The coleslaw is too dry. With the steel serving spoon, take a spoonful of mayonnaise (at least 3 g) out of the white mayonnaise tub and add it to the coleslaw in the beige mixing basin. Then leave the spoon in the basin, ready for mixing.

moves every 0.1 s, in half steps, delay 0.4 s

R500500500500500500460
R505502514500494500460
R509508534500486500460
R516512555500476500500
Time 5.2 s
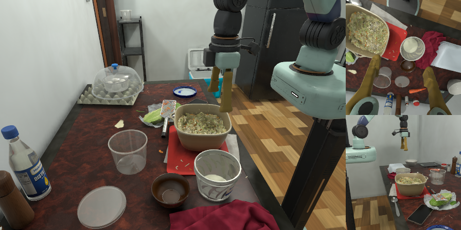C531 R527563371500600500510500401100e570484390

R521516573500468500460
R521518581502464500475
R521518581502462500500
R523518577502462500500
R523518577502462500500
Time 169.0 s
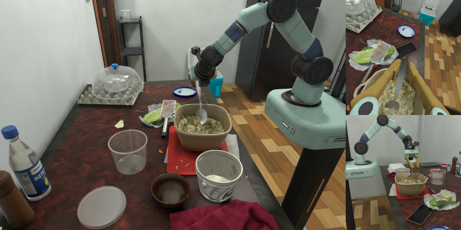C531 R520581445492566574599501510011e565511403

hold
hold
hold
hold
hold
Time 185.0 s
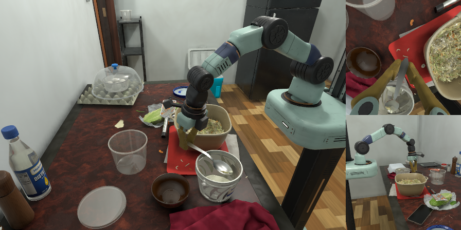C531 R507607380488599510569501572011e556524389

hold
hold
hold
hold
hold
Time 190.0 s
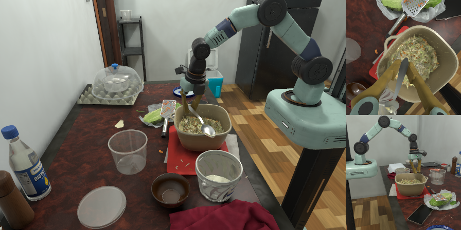C531 R512597421489598514592505539011e562513408

R512508540514508501500
R505506518510504502500
hold
R500500500
hold
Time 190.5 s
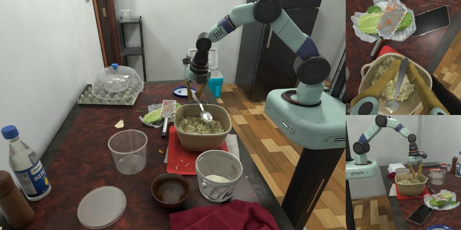C531 R517596444490597520596504527011e565513417

hold
hold
hold
hold
hold
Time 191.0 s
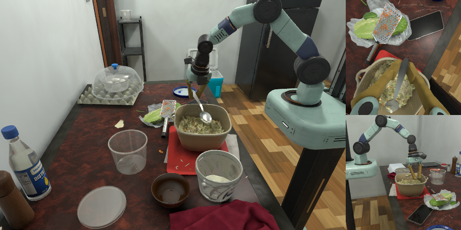C531 R518597446490596525597504526011e565513417

hold
hold
R502492500508500504500
R502484498518500505500
R502480496522500505500
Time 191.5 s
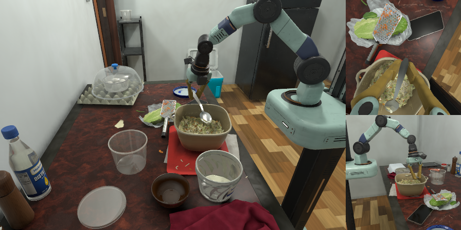C531 R518597446490596525597504526011e565513417

R500482494520500505500
R500488496512500504500
hold
hold
hold
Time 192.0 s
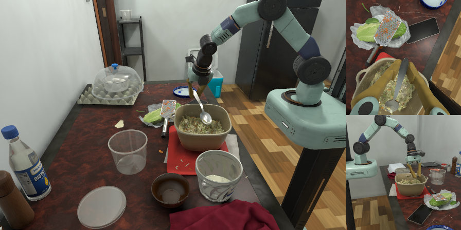C531 R518594446487593535596504526011e566511414

hold
hold
hold
hold
hold
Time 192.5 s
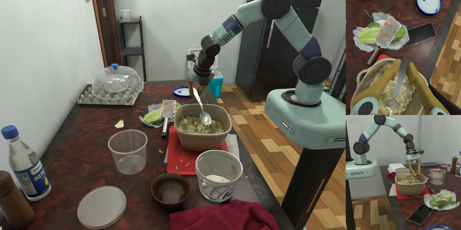C531 R518593445485590540596504526011e567510412

R502492496510500502500
R504484490520500505500
R503480486522500507500
R503482486520500505500
R502490492512500504500
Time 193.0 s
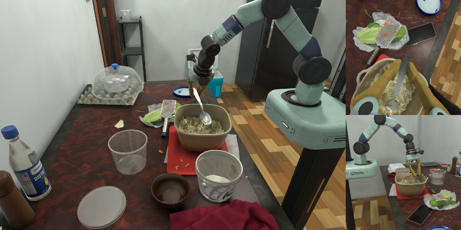C531 R518593445485590540596504526011e567510412

R500496498
hold
hold
hold
hold
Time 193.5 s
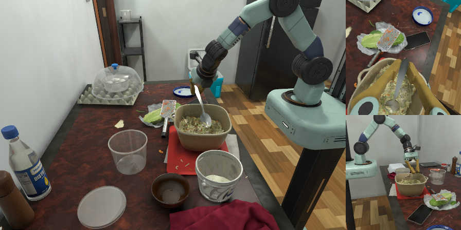C531 R519589442481582555596504527011e569508407

hold
hold
hold
R504488490514502501500
R505474480526502505500
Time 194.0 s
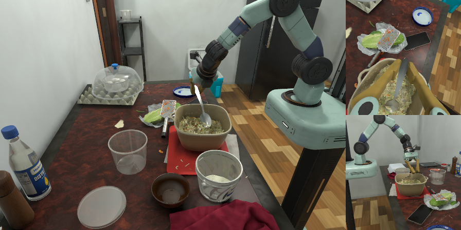C531 R519589443481582555596504527011e569508407

R507470472532500509500
R507474474530500509500
R503484484518500505500
hold
hold
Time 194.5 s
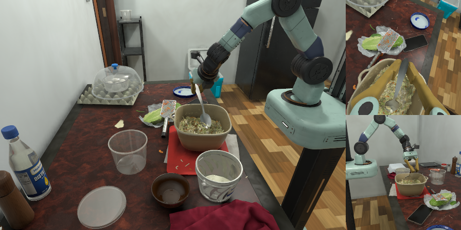C531 R519586441480576562596503527011e569507404

hold
hold
hold
hold
hold
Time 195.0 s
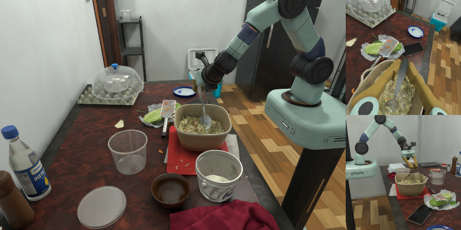C531 R520583437477565572596503527011e569508400

hold
hold
hold
hold
hold
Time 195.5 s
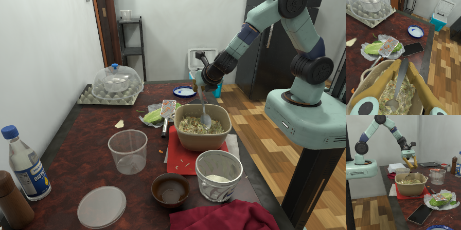C531 R520583437477565572596503527011e569508400

hold
hold
hold
hold
hold
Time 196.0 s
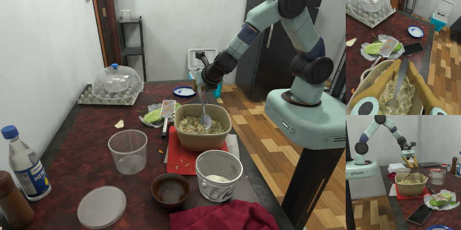C531 R520583437477565572596503527011e569508400

hold
hold
hold
hold
hold
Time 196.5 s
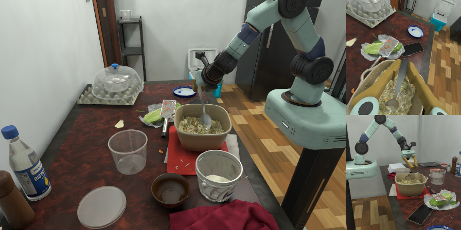C531 R520583437477565572596503527011e569508400

hold
hold
hold
hold
hold
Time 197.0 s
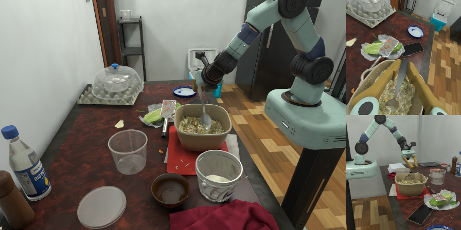C531 R520583437477565572596503527011e569508400

hold
hold
hold
hold
hold
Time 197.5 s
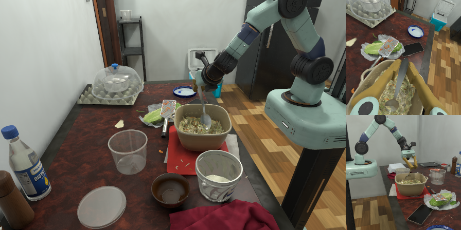C531 R520583437477565572596503527011e569508400

hold
hold
hold
hold
hold
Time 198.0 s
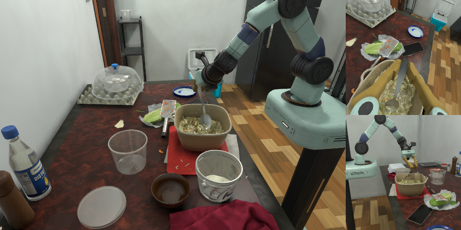C531 R520583437477565572596503527011e569508400

hold
hold
hold
hold
hold
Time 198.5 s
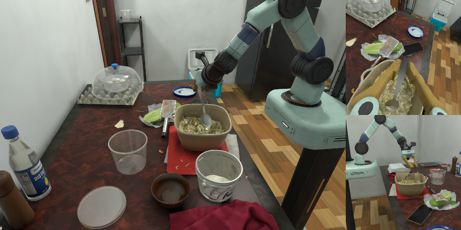C531 R520583437477565572596503527011e569508400

hold
hold
hold
hold
hold
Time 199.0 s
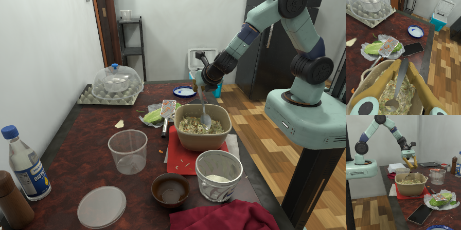C531 R520583437477565572596503527011e569508400

hold
hold
hold
hold
hold
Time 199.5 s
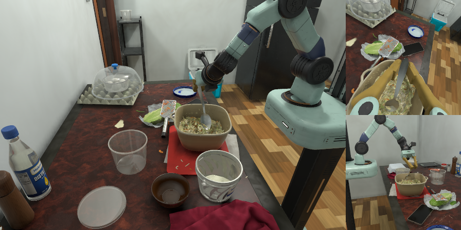C531 R520583437477565572596503527011e569508400

hold
hold
hold
hold
R500476488506496502500
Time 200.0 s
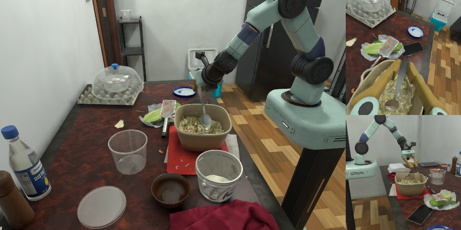C531 R520583437477565572596503527011e569508400

R499450476510492504500
R500432458514486503500
R498428442516482505500
R491442422514476505500
R486462408510472504500
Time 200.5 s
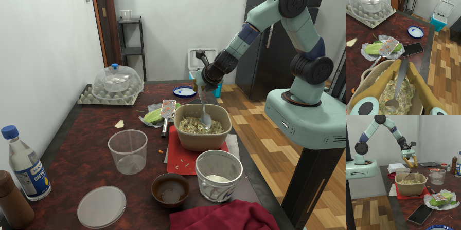C531 R520581436476564573596503528011e570507399

R484478401508472504500
R482486397504470504500
R482494397502470502500
R484498395502468502500
R486500394502468502500
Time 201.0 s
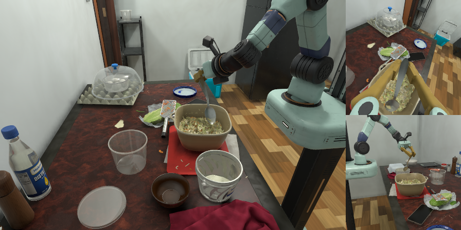C531 R519565419460554574589503546011e579503393

R484506395502468500500
R480520399500466500500
R476536407498464498500
R473562431496464494500
R468584459494466492500
